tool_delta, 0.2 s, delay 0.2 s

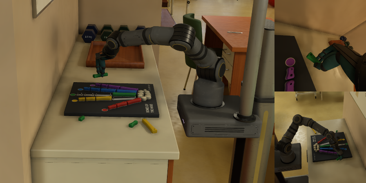R -143 607 1820, -3 100 5, -49 -6 87, 10, tips 12 26 104, 17 48 106, 3 49 105. Base. Camera 658, 1 35 94, 100 -4 0

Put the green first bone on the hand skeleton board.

R508478494500503462490t501510497i500493498m500498499 B500500500
